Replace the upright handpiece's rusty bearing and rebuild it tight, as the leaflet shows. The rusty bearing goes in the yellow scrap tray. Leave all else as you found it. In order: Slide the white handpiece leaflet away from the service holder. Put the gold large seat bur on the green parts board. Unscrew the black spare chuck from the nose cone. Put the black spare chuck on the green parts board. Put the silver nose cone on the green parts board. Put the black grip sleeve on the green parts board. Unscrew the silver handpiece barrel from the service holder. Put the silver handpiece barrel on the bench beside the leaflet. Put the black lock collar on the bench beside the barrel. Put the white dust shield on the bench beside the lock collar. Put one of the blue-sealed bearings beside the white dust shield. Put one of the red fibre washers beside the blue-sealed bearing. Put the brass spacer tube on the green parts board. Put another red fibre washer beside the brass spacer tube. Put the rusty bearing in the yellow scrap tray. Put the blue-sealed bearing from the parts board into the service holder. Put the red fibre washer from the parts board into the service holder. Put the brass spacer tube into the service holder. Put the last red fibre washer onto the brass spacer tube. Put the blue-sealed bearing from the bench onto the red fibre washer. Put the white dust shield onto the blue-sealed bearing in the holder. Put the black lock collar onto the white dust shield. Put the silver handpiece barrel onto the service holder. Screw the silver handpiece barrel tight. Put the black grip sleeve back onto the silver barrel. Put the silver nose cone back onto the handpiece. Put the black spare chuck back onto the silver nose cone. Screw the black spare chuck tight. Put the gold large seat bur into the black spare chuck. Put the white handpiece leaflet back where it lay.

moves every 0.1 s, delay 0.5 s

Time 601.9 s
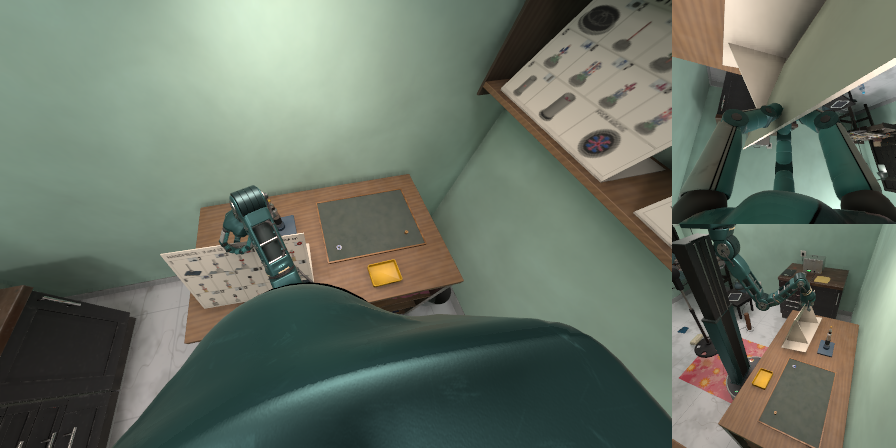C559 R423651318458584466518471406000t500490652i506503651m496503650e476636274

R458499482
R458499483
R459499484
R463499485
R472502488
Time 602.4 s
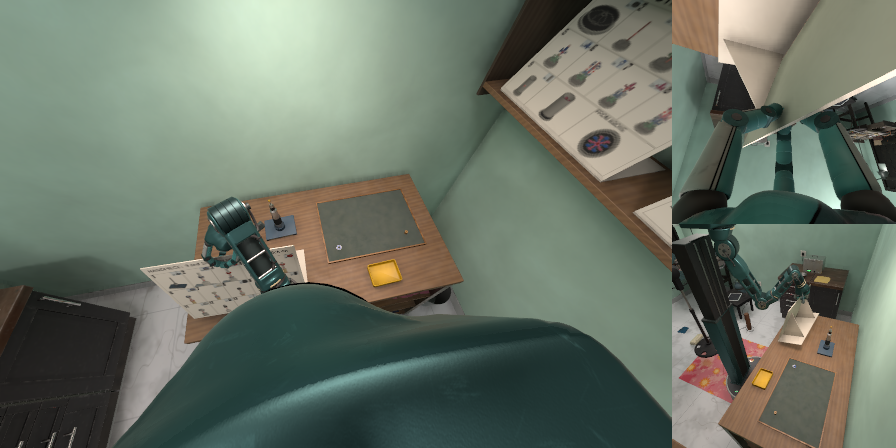C559 R413647306459584465519470406000t500490652i506503651m496503650e471636270

R482506492
R492509496
R498509500
R499507508
R498506515
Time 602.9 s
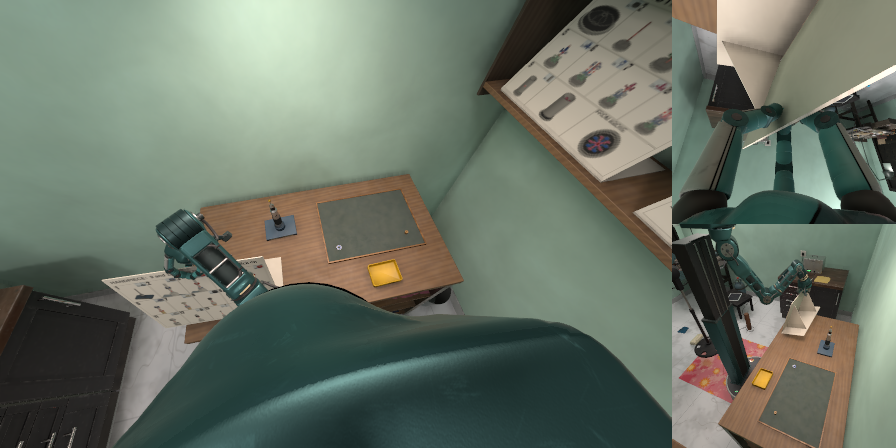C559 R393647299459584465519470406000t500490652i506503651m496503650e461633269

R497505520
R497505521
R497506521
R497506520
R497507519
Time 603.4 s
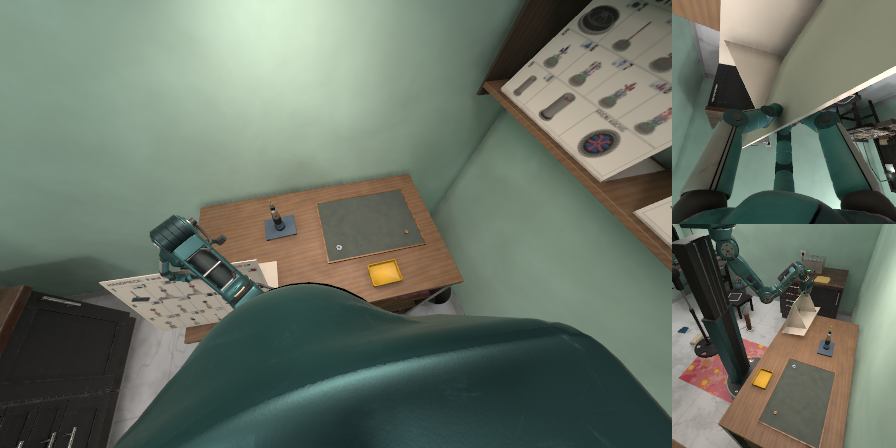C559 R390651301459584465519470406000t500490652i506503651m496503650e460633269

R497508517
R497507514
R498507511
R499504506
R500502501
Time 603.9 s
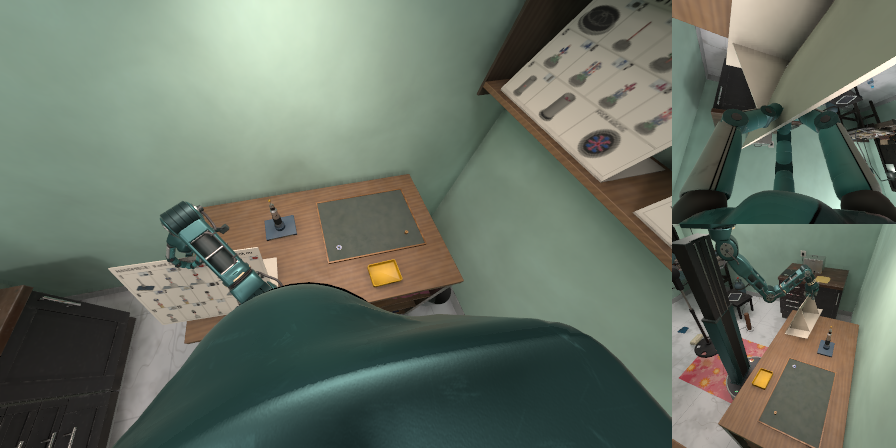C559 R388655312459584464519469407000t500489652i506503651m496502650e459630275

hold
hold
Rt500517491i481489486m518490487
Rt500501500i499500500m501500500
Rt500499500i501500500m499500500
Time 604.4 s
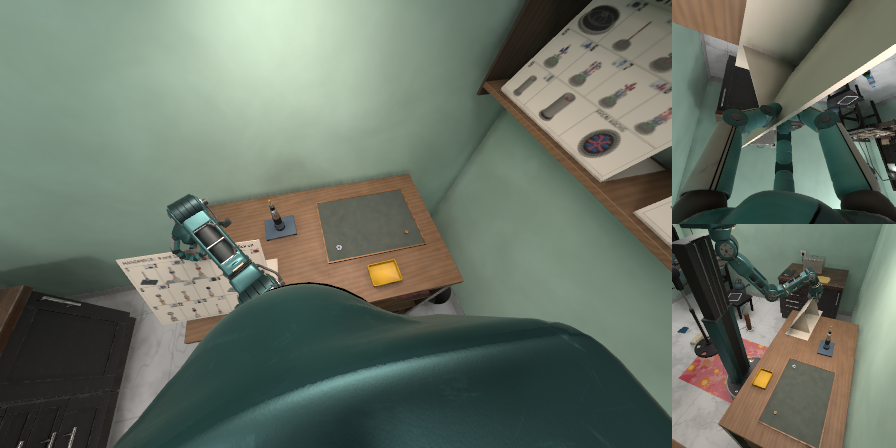C559 R387657317459584464519469407000t500489653i506503651m496502650e458628278

Rt500499500i501500500m499501500
Rt500499499i501500499m499501499
Rt500498499i501501499m498501499
Rt500492499i508504500m491505501
Rt500486499i513507500m486508502
Rt500482499i516509501m483510502
